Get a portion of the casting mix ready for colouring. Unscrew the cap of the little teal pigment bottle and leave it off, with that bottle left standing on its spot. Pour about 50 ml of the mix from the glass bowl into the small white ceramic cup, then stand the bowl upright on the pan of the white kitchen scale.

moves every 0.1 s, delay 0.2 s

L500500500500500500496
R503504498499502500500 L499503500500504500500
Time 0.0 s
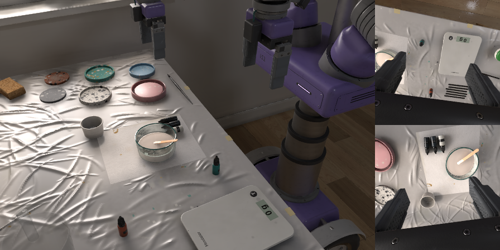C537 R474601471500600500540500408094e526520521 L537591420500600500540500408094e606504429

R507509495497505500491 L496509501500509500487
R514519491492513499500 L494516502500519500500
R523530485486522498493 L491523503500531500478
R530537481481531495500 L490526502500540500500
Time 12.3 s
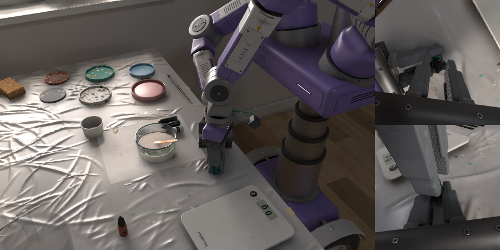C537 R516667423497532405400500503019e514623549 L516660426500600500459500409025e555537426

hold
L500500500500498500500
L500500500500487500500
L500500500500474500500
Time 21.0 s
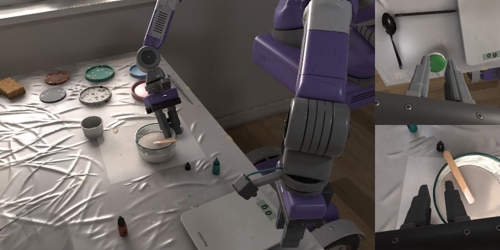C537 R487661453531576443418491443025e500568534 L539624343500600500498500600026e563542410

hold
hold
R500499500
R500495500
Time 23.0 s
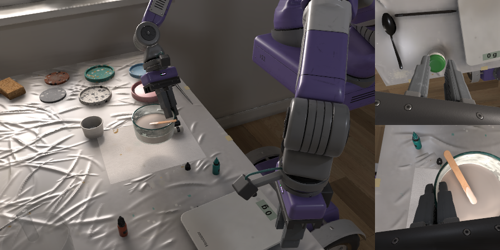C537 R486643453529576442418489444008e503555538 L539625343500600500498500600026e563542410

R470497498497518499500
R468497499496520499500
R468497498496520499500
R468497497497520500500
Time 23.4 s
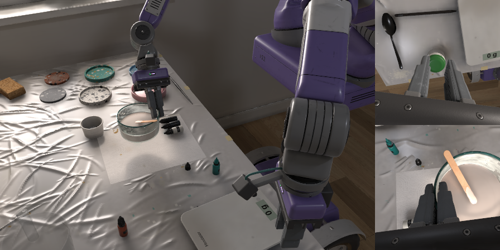C537 R475643452516574434407490466008e502556539 L539625343500600500498500600026e563542410

R468499497497520500500
R469498497496520500500
R469498498496520499500
R468497499497519499500
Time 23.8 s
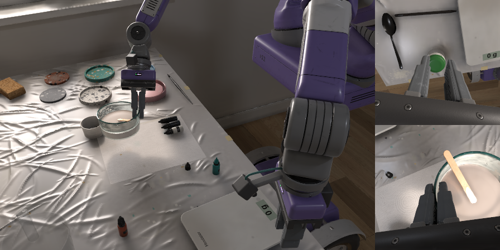C537 R461643451496570429400491496008e502558540 L539625343500600500498500600026e563542410

R469497499497519500500
R469498499496519500500
R470499500495517500500
R473498500493512500500
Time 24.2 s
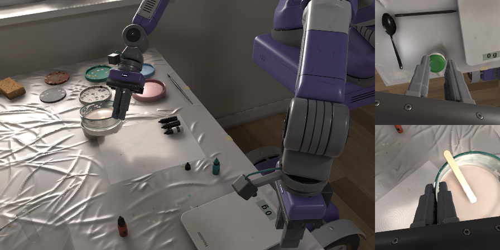C537 R447642450477567429404494526008e502560538 L539625343500600500498500600026e563542410

R479498500491508501500
R484498500491504502500
R487497500491501502500
R490497500492500502500
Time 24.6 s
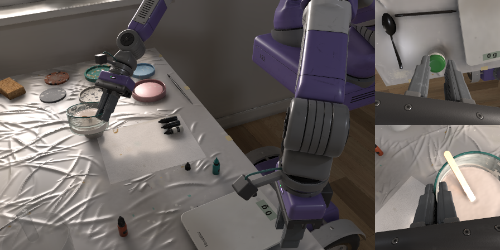C537 R436643450466559427409499542008e500567539 L539625343500600500498500600026e563542410

R492498501493500502500
R495498501
R498499501
hold
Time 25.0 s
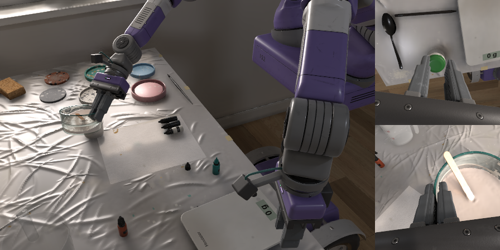C537 R432642450465550421409503542008e500577543 L539625343500600500498500600026e563542410

hold
hold
hold
hold
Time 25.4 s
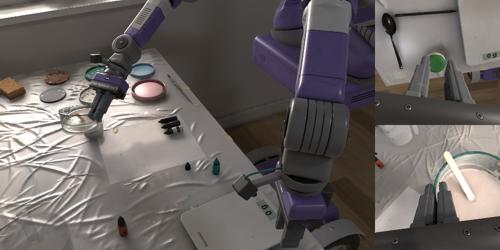C537 R432642450465550421409503542008e500578543 L539625343500600500498500600026e563542410

hold
hold
hold
hold
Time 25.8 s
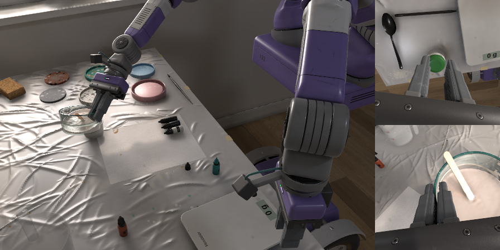C537 R432642450465550421409503542008e500578543 L539625343500600500498500600026e563542410

hold
hold
hold
hold
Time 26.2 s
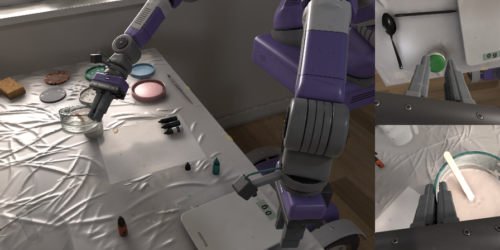C537 R432642450465550421409503542008e500578543 L539625343500600500498500600026e563542410

hold
hold
hold
hold
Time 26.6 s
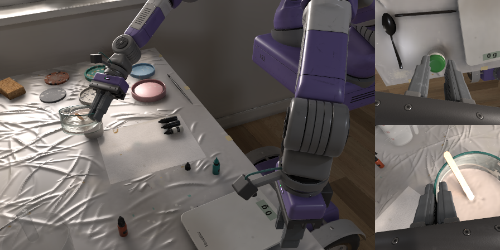C537 R432642450465550421409503542008e500578543 L539625343500600500498500600026e563542410

hold
hold
hold
hold
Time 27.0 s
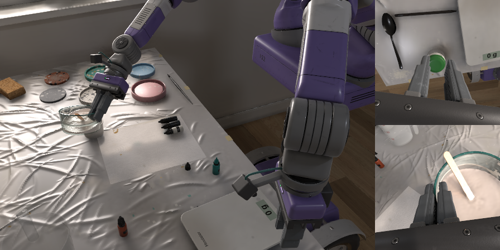C537 R432642450465550421409503542008e500578543 L539625343500600500498500600026e563542410

hold
hold
hold
hold
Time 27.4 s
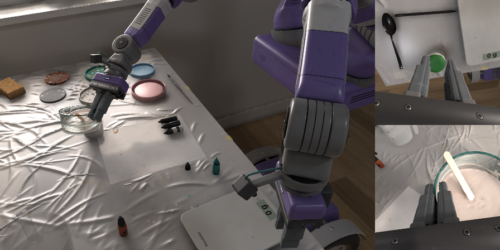C537 R432642450465550421409503542008e500578543 L539625343500600500498500600026e563542410

hold
hold
hold
R501496501496500502500
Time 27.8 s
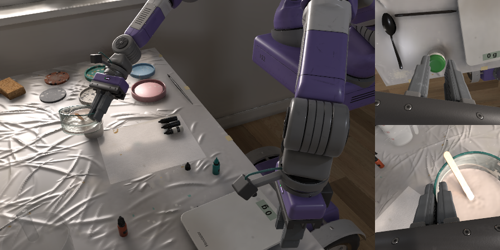C537 R432642450465550421409503542008e500578543 L539625343500600500498500600026e563542410

R501494502491500502500
R500493503489500502500 L500499500
R500492503489500502500
R501494502491500502500
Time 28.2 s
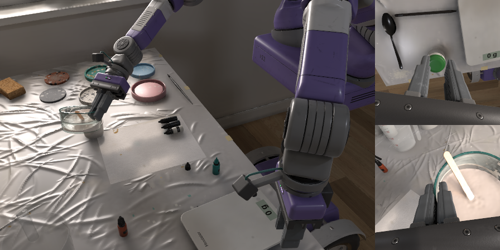C537 R432641451464543417409505542008e500582547 L539625343500600500498500600026e563542410

R501496502493500502500
R500497502494500502500
R500497502495500501500
R500497502496500501500
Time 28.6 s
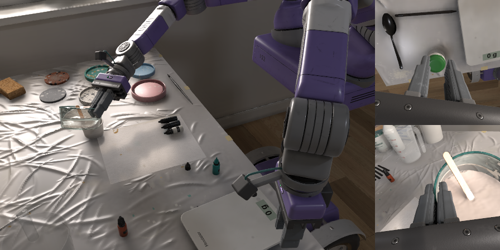C537 R432639452464531412409509541008e502592552 L539624343500600500498500600026e563542410

R500496502496501502500
R500498502496500502500
R500498501497500501500
R500498501498500501500
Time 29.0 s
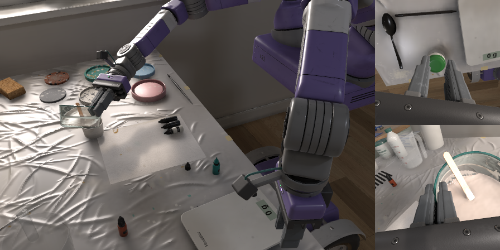C537 R432638453463525411409511541008e503596554 L539624343500600500498500600026e563542410

R501498501498500501500
hold
hold
hold
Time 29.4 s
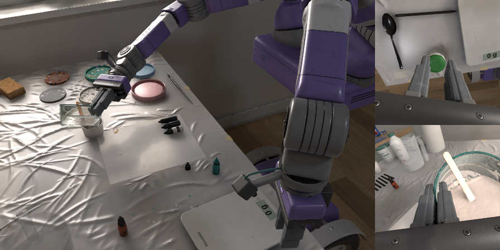C537 R432638453463522410409512540008e504599555 L539624343500600500498500600026e563542410

hold
hold
hold
hold
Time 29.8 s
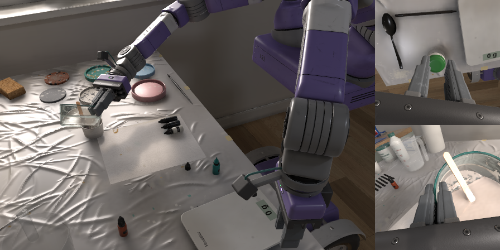C537 R432638453463522410409512540008e504599555 L539624343500600500498500600026e563542410

hold
hold
hold
hold
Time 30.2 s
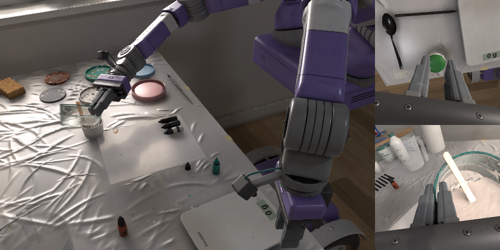C537 R432638453463522410409512540008e504599555 L539624343500600500498500600026e563542410

hold
hold
hold
hold
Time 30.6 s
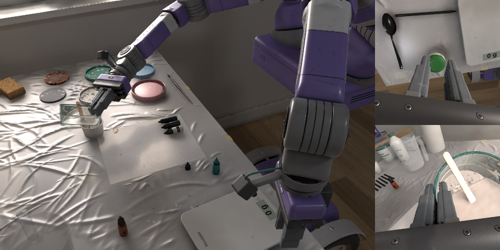C537 R432638453463522410409512540008e504599555 L539624343500600500498500600026e563542410

hold
hold
hold
hold
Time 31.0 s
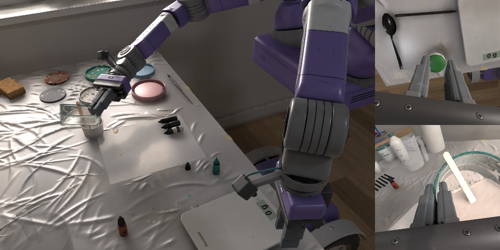C537 R432638453463522410409512540008e504599555 L539624343500600500498500600026e563542410

R500499500
R500500499504500501500
R501502498509500500500
R500502497511500500500
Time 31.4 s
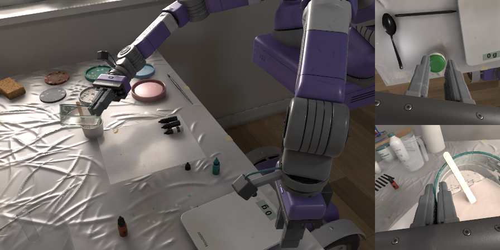C537 R432639453463523410409512540008e504599555 L539624343500600500498500600026e563542410

R500503497511500500500
R500504498511500500500
R500504500511500500500
R500504500511500500500
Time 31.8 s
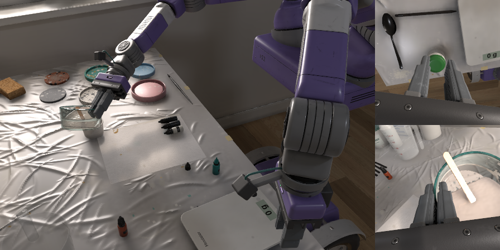C537 R432640452464538415409507542008e501589552 L539624343500600500498500600026e563542410

R500503500511500500500
R499501500507500501500
hold
hold
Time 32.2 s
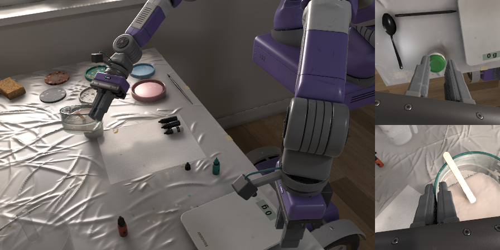C537 R432642451465551422409502542008e500578545 L539624343500600500498500600026e563542410

R500499501
hold
hold
hold
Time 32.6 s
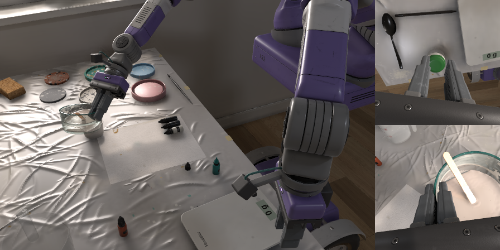C537 R432643452464552422409502542008e500576544 L539624343500600500498500600026e563542410

hold
hold
hold
hold
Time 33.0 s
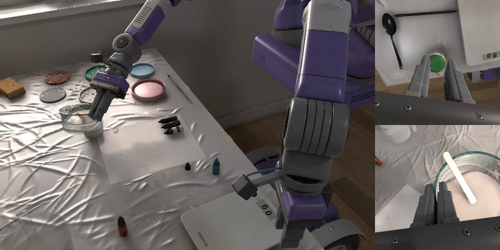C537 R432643452464552422409502542008e500577544 L539624343500600500498500600026e563542410

hold
hold
hold
hold
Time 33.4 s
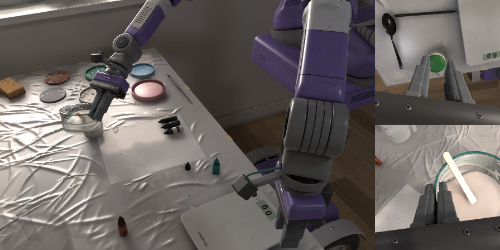C537 R432643452464552422409502542008e500577544 L539624343500600500498500600026e563542410

hold
hold
hold
hold
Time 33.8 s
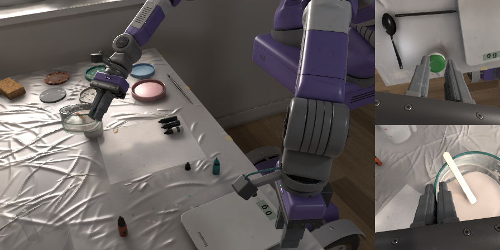C537 R432643452464552422409502542008e500577544 L539624343500600500498500600026e563542410

hold
hold
hold
hold
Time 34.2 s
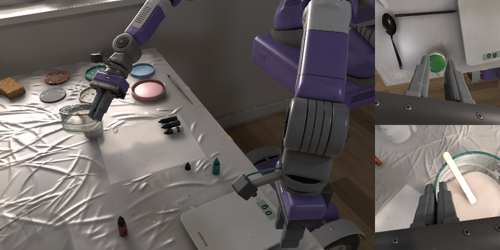C537 R432643452464552422409502542008e500577544 L539624343500600500498500600026e563542410

hold
hold
hold
hold
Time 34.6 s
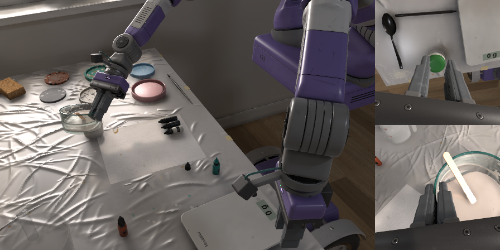C537 R432643452464552422409502542008e500577544 L539624343500600500498500600026e563542410

hold
hold
hold
hold
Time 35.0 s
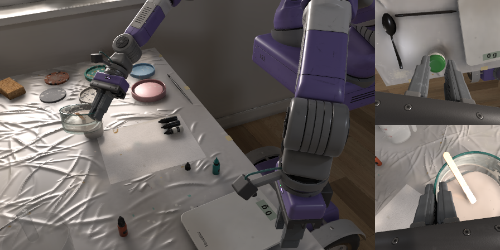C537 R432643452464552422409502542008e500577544 L539624343500600500498500600026e563542410

hold
hold
hold
hold
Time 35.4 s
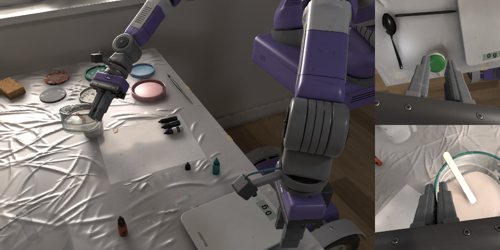C537 R432643452464552422409502542008e500577544 L539624343500600500498500600026e563542410

Re500493494 Le500500500
hold
Re500491493
hold
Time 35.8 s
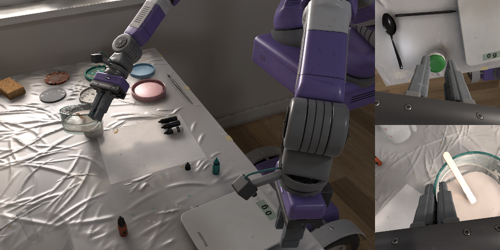C537 R432643452464551422410502543008e500575543 L539624343500600500498500600026e563542410

R501498500502500501500
R502501498506500500500
R503502496511500499500
R504503494514500499500
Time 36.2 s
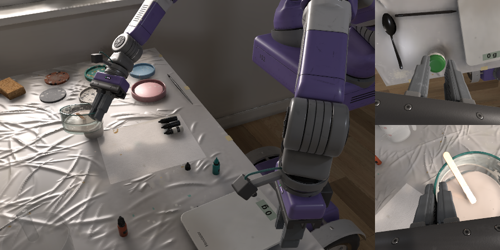C537 R432643452465553423409501542008e500572540 L539624343500600500498500600026e563542410

R508502491515500500500
R515501485513500501500
R525500478509500501500
R534500473505500500500
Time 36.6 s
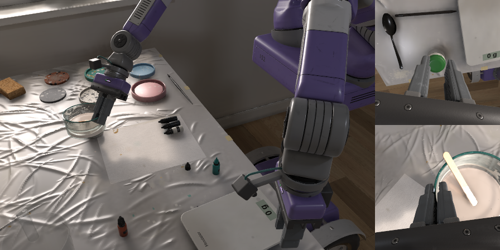C537 R435645448466568435409495542008e502562526 L538624343500600500498500600026e563542410

R539499471
R541499469501500501500
R541499469501499501500
R541499468
